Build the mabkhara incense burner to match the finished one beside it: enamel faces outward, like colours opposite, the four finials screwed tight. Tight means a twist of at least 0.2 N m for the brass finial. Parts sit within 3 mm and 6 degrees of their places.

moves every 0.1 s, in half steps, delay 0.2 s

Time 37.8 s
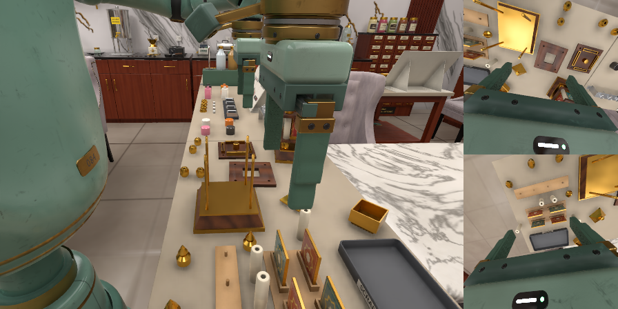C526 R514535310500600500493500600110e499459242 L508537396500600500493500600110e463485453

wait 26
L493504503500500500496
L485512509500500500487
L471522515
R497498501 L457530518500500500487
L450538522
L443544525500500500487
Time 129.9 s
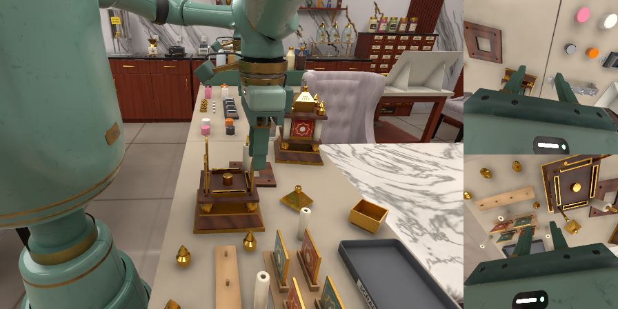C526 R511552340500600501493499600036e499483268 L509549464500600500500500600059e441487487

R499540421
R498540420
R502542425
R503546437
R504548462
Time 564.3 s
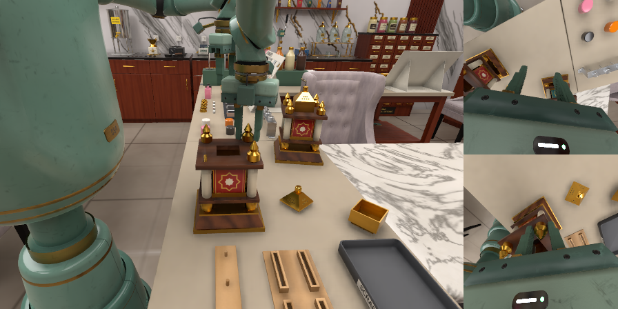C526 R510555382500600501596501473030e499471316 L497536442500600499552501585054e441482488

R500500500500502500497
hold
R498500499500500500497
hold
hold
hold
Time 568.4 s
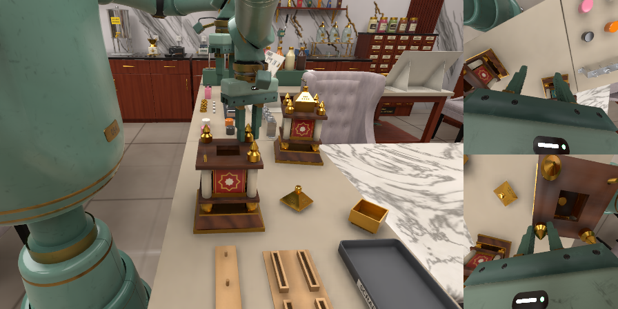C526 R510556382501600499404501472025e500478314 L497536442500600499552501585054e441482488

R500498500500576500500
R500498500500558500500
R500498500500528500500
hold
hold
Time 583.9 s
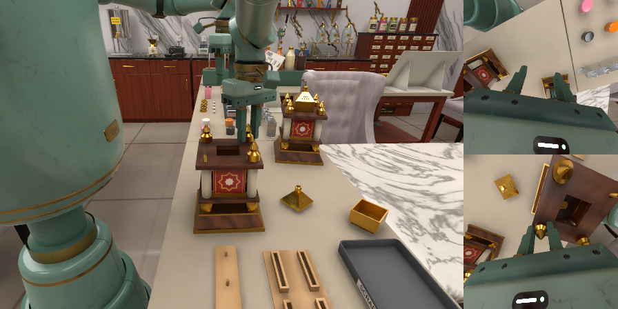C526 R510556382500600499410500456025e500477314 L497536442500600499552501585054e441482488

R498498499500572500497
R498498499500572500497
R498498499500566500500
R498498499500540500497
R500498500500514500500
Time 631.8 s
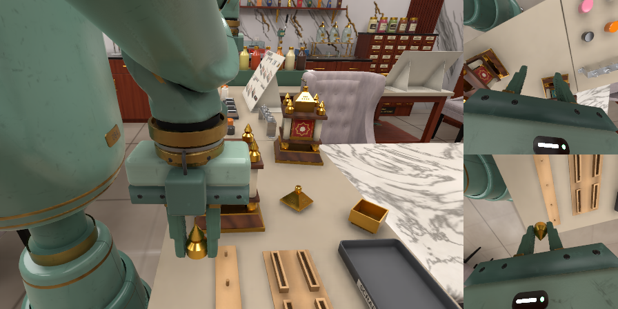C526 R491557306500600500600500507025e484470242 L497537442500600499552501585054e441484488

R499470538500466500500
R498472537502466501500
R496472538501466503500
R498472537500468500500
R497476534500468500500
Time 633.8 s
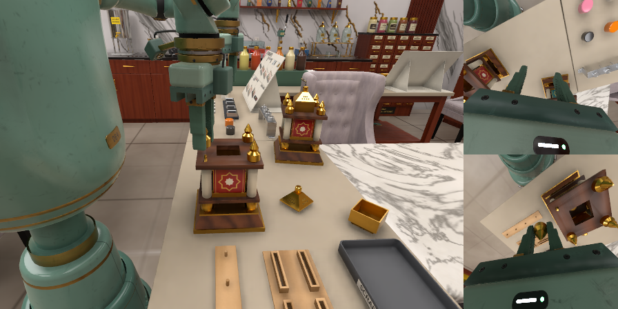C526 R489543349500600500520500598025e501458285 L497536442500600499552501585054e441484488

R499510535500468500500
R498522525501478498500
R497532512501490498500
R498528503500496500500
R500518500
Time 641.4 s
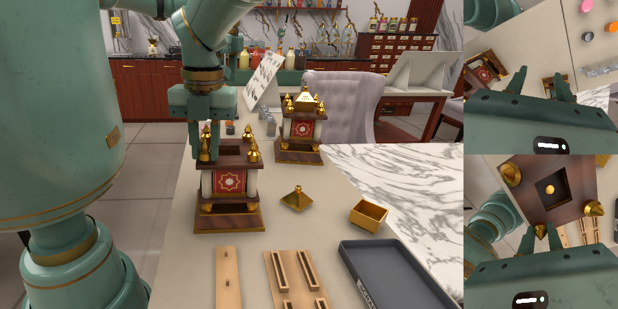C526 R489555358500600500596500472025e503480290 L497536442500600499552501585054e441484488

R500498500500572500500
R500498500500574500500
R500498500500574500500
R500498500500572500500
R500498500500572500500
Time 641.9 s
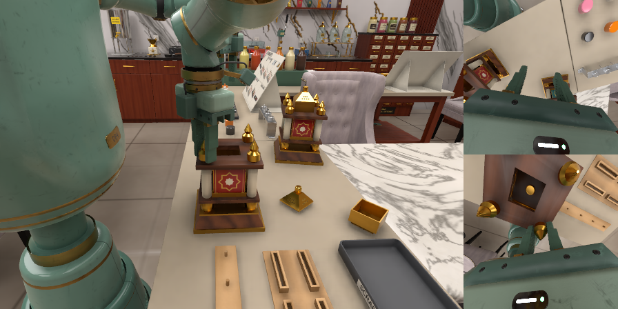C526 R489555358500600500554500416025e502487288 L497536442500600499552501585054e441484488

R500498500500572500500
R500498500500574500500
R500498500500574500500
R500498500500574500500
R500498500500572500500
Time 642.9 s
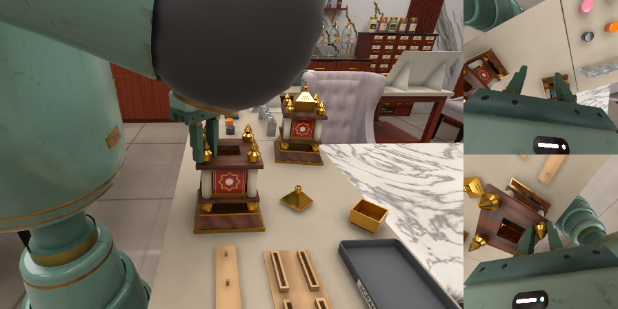C526 R489555358500600500425500434025e499501286 L497536442500600499552501585054e441484488

R500498500500574500500
R500498500500572500500
R500498500500568500500
R500498500500542500500
hold
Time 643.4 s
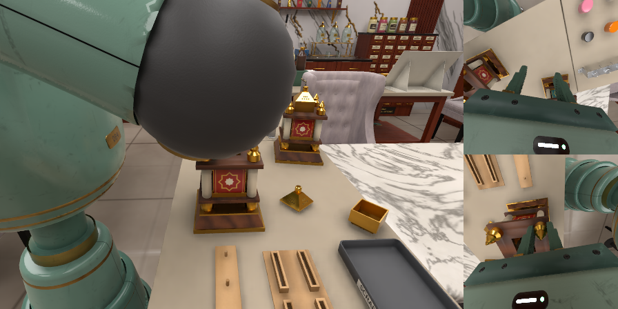C526 R489555358500600500400500498025e496508286 L497536442500600499552501585054e441484488

R500498500500502500500
hold
hold
R500500500500500500514
hold
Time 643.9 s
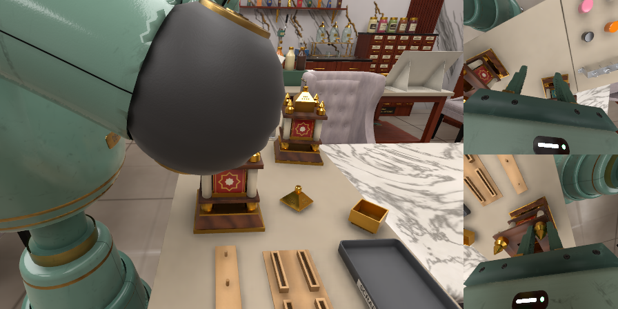C526 R489555358500600500401500511025e496508286 L497536442500600499552501585054e441484488

hold
hold
hold
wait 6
R498498499500486500500
R498498499500462500500
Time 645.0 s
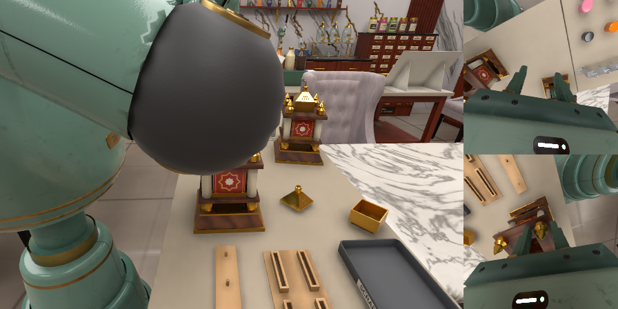C526 R489555358500600500401500511039e496508286 L497536442500600499552501585054e441484488

R500500500500446500500
R500500500500440500500
R498498499500440500500
R498498499500440500500
R500498500500440500500
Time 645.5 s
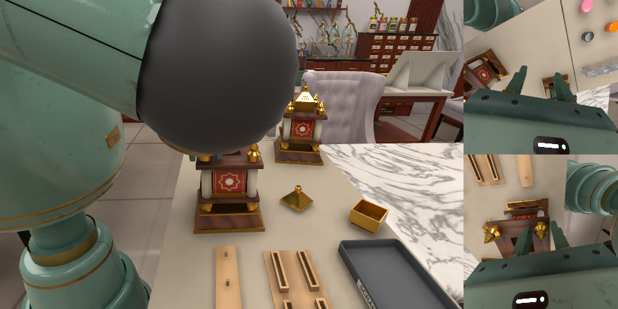C526 R489555358500600500405500468039e498503286 L497536442500600499552501585054e441484488

R501500498500440500500
R498500499500442500500
R498498499500442500500
R500498500500440500500
R500500500500440500500
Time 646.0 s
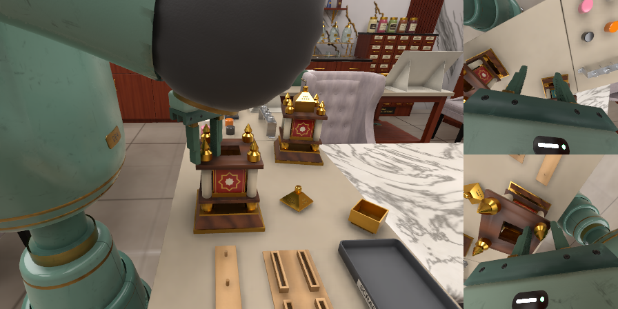C526 R489555357500600499438500422039e500497287 L497536442500600499552501585054e441484488

R500500500500440500500
R500498500500440500500
R500498500500440500500
R498498499500442500500
R500500500500440500500
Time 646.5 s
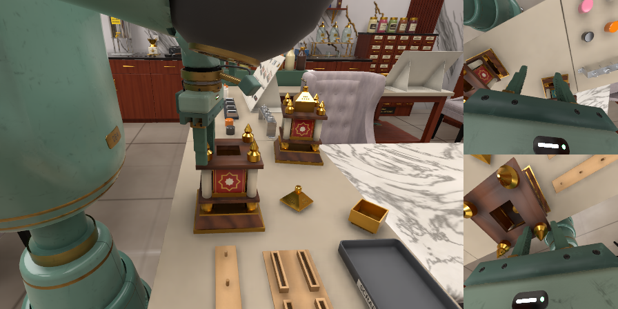C526 R489555358501600499492499400039e502491288 L497536442500600499552501585054e441484488

R500500500500440500500
R498498499500442500500
R498498499500442500500
R498500499499440502500
R500498500500440500500
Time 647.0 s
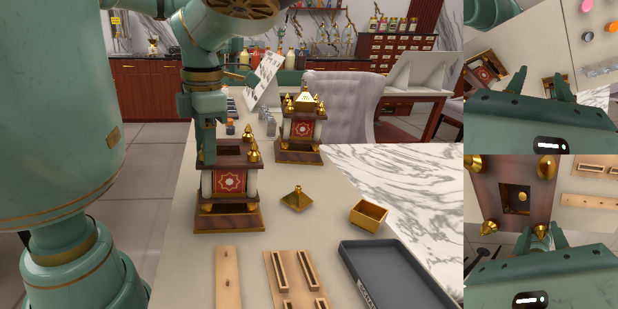C526 R489555358501600500547499412039e503485289 L497536442500600499552501585054e441484488

R500498500500440500500
R500498500500440500500
R500500500500442500500
R498500499502440501500
R498500499500440500500
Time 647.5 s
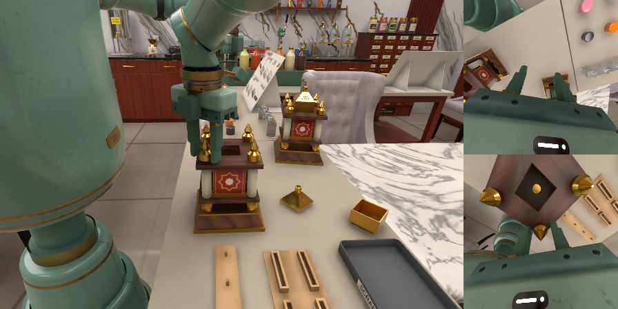C526 R489555358501600500588499453039e503479290 L497536442500600499552501585054e441484488

R500498500500454500500
hold
R500500500500496500500
hold
hold
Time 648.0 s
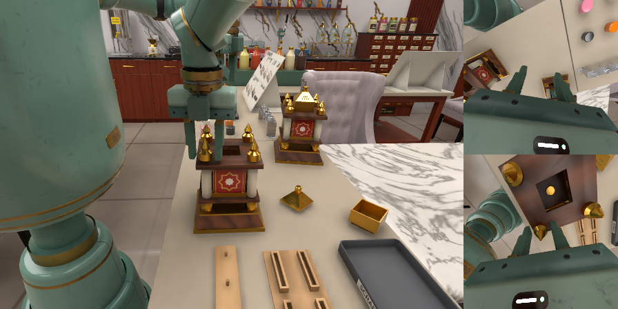C526 R489555358501600500599499489039e503476291 L497536442500600499552501585054e441484488

R498498499
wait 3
R500500500500500500497
R500500500500500500497
R498500499500500500497
hold
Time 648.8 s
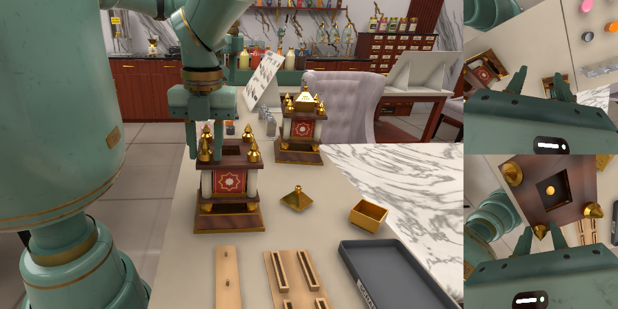C526 R489555358501600500599499489036e503476291 L497536442500600499552501585054e441484488

R498498499500500500497
R500498500
R500500500500500500497
hold
R500500500500500500497
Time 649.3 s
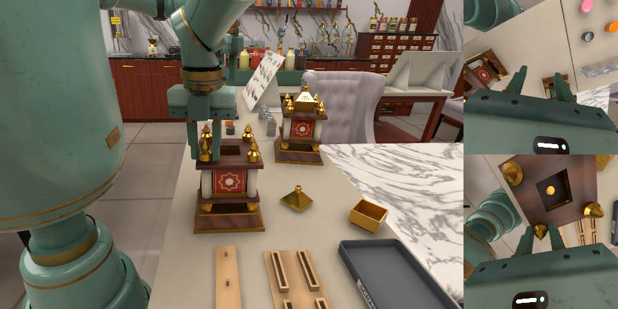C526 R489555358501600500599499489027e503476291 L497536442500600499552501585054e441484488

hold
R500498500500500500497
hold
R500498500500500500497
R500498500500500500497
R500498500500500500497
R500498500500500500497
R500498500500500500497
R500498500500500500497
R500498500500500500497
R500498500500500500497
R500498500500500500497
R500498500500500500497
R500498500500500500497
R500498500500500500497
R498498499500500500497
R498498499500500500497
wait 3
R498498499500518500500
R498498499500550500500
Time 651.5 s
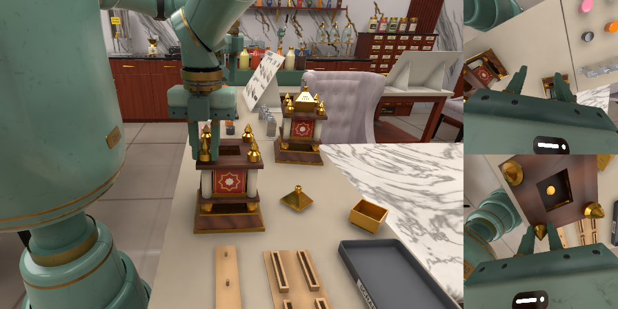C526 R489555358501600500599500489025e503476291 L497536442500600499552501586054e441484488

R498498499500570500497
R498498499500576500497
R500498500500578500497
R500498500500578500497
R500498500500578500500
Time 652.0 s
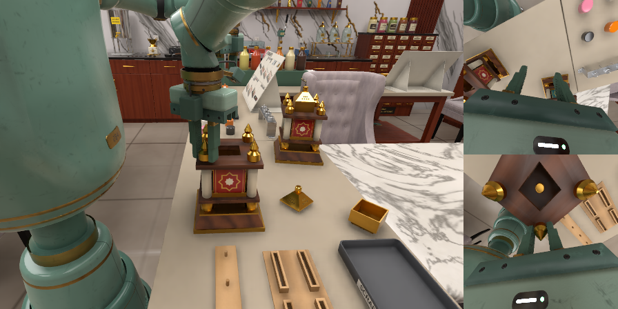C526 R489555358500600500579499439025e503482289 L497536442500600499552501585054e441484488

R500498500500576500500
R500498500500578500500
R500498500500578500500
R500498500500576500500
R500498500500576500500
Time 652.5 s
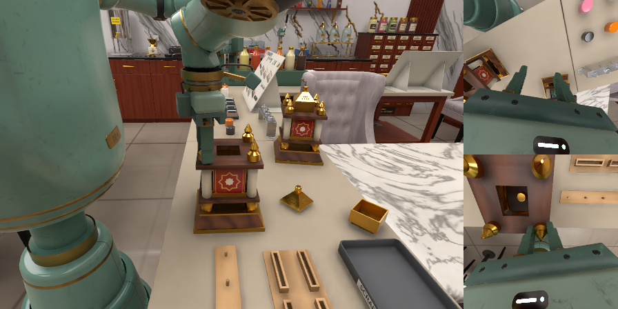C526 R489555358500600499516499401025e502489288 L497536442500600499552501585054e441484488

R500498500501576498500
R500498500501578498500
R500498500500578500500
R500498500500578500500
R500498500500578500500
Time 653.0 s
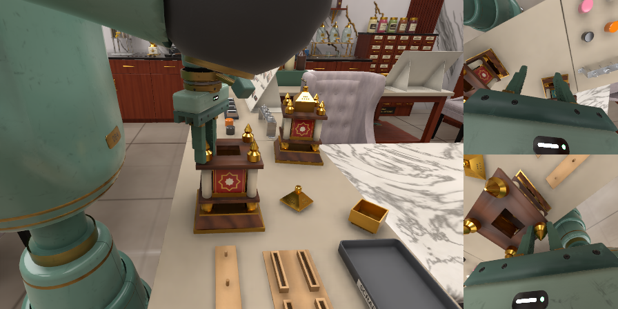C526 R489555358500600500445500417025e500496287 L497536442500600499552501586054e441484488

R498498499500576500500
R498498499502576501500
R498500499502578501500
R498500499500578500500
R498500499500558500500
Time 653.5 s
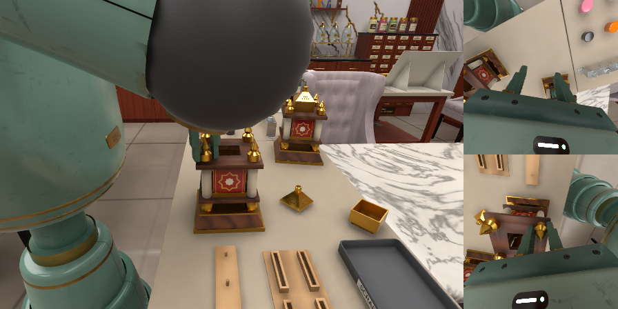C526 R489555358500600500403500477025e498504286 L497536442500600499552501585054e441484488

R498500499500528500500
R498500499500506500497
R498500499500500500497
R498500499500498500497
R498500499500498500497
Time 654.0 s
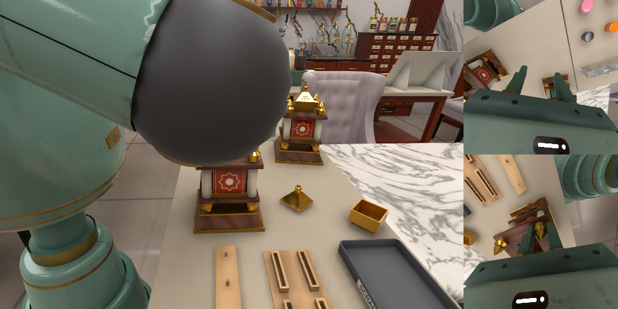C526 R489555358500600500401500511025e497507286 L497536442500600499552501585054e441484488

hold
R498500499500500500497
R498500499500500500497
R498500499500500500497
R498500499500500500514
hold
R500498500
hold
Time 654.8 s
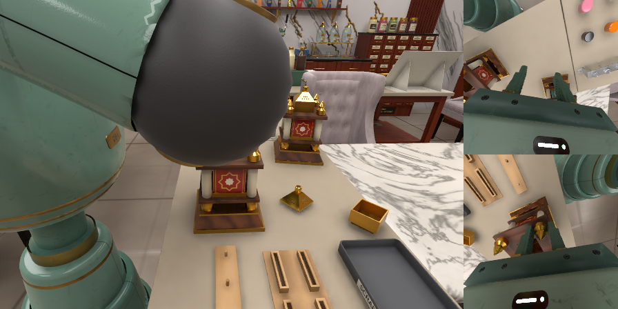C526 R488556357500600500401500511039e497507286 L497536442500600499552501585054e441484488

hold
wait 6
R498500499500486500500
R498500499500462500500
R500500500500446500500
R500498500500440500500
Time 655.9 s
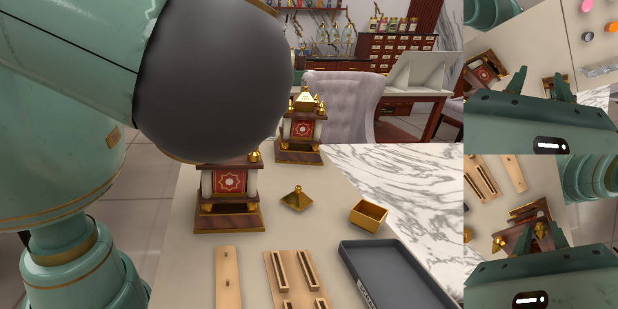C526 R488556357500600500400500497039e497505286 L497536442500600499552501585054e441484488

R500498500500440500500
R500498500500440500500
R500500500500440500500
R500500500500440500500
R498498499500440500500
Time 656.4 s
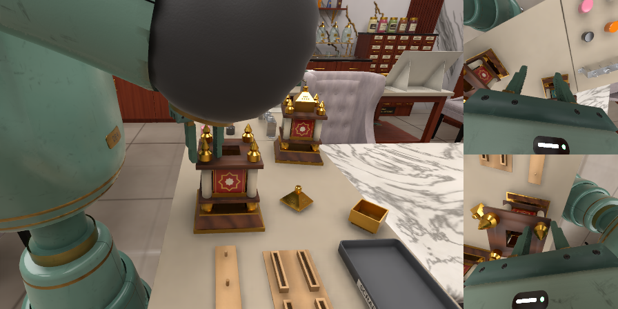C526 R489556358500600500418500443039e500499286 L497536442500600499552501585054e441484488

R498498499500440500500
R500500500500440500500
R500500500500442500500
R500498500500442500500
R500498500500440500500
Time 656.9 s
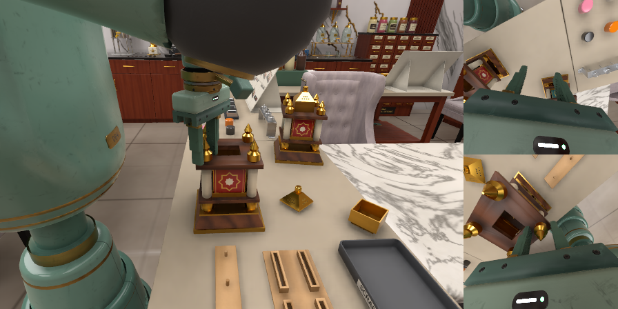C526 R489556358500600500463500407039e501493287 L497536442500600499552501585054e441484488

R498498499500440500500
R499500497500440500500
R500500500502440501500
R500498500500440500500
R500498500500442500500
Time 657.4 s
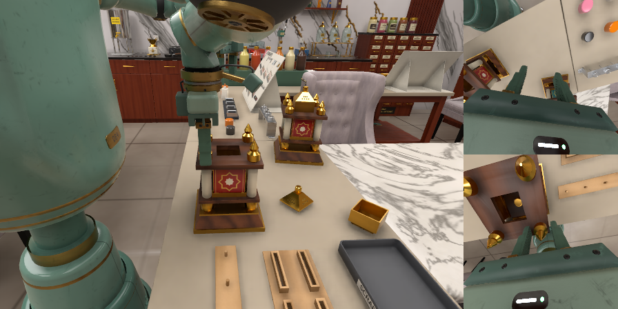C526 R489556358500600500521500402039e502487288 L497536442500600499552501585054e441484488

R498500499500442500500
R500498500500440500500
R500498500500440500500
R498500499500442500500
R498500499500440500500
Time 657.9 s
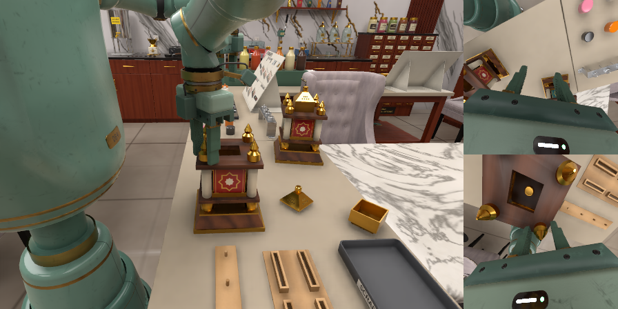C526 R489555358501600500571500429039e503481289 L497536442500600499552501585054e441484488

R499498502500440500500
R498498499500440500500
R498498499500440500500
R500500500500456500500
R500500500500480500500
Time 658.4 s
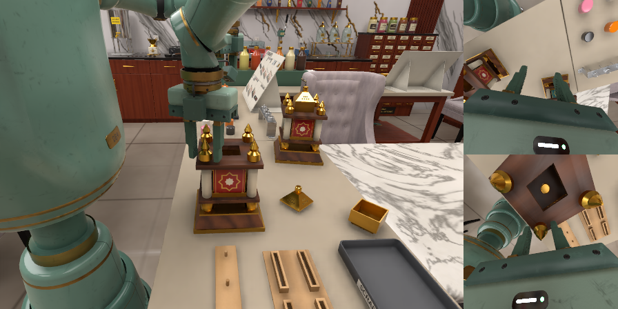C526 R489555358501600500598499480039e503476291 L497536442500600499552501585054e441484488

hold
hold
hold
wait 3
R500500500500500500497
R500500500500500500497
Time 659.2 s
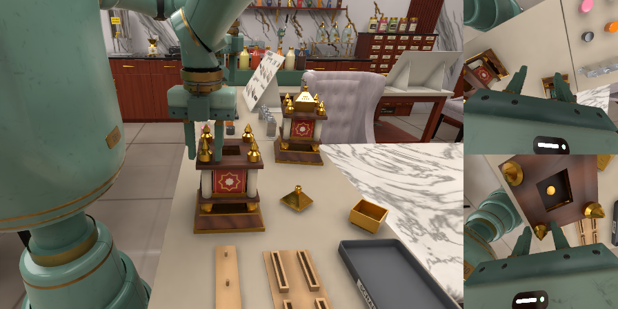C526 R489555358501600500599500489039e503475291 L497536442500600499552501585054e441484488

R500498500500500500497
hold
R500500500500500500497
hold
R498500499500500500497
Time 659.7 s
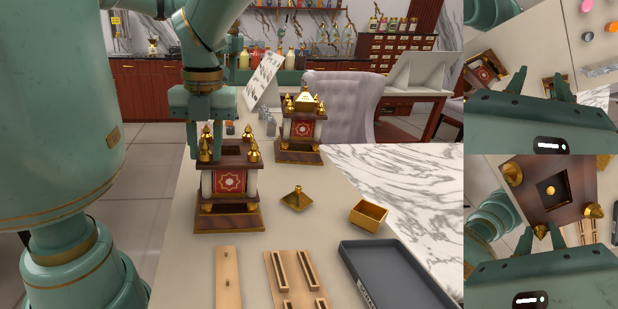C526 R489555358500600500599500489030e503475291 L497536442500600499552501585054e441484488

hold
R500498500500500500497
hold
R500498500500500500497
hold
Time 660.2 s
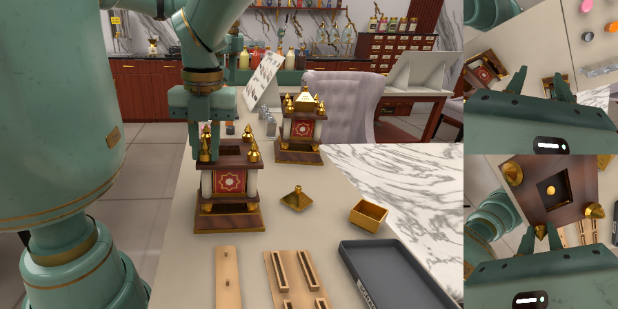C526 R489556358500600500599500489025e503475291 L497536442500600499552501585054e441484488

R500498500500500500497
R500498500500500500497
R500498500500500500497
R500498500500500500497
R500498500500500500497
R500498500500500500497
R500498500500500500497
R500498500500500500497
R500498500500500500497
R500498500500500500497
R500498500500500500497
R500498500500500500497
R498498499500500500497
hold
hold
R500498500500500500497
R500498500500500500497
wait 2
R498498499500518500500
R498498499500550500500
R498498499500570500500
R498498499500578500500
R498498499500576500500
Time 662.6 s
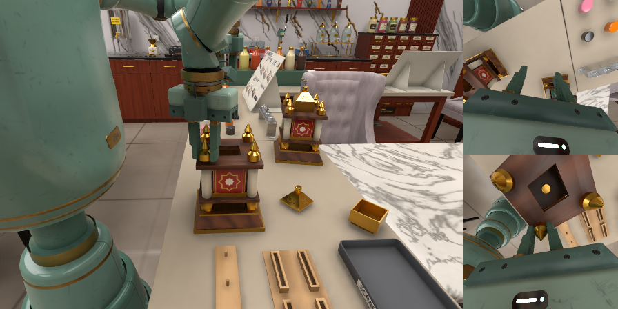C526 R489556358500600500591500458025e503478291 L497536442500600499552501585054e441484488

R498498499500576500500
R498498499500578500500
R498498499500578500500
R498498499500578500500
R498498499500576500500
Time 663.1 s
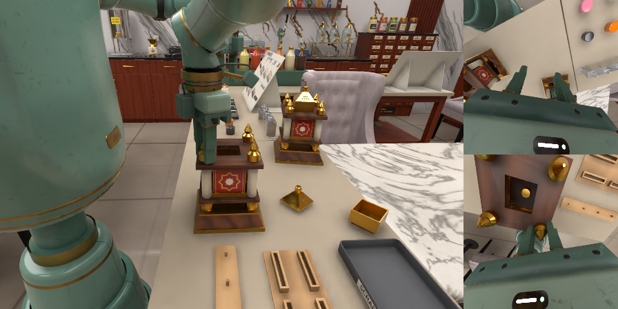C526 R489556358500600500537500407025e503485289 L497536442500600499552501586054e441484488

R500498500500576500500
R500498500500578500500
R500498500500578500500
R498498499500578500500
R498498499501576498500
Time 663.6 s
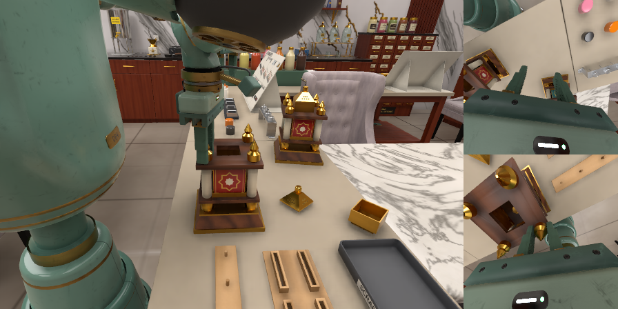C526 R489556358500600499464500407025e501492287 L497536442500600499552501585054e441484488

R498498499500576500500
R498498499500576500500
R500498500500578500500
R500498500502576501500
R499498502502576501500
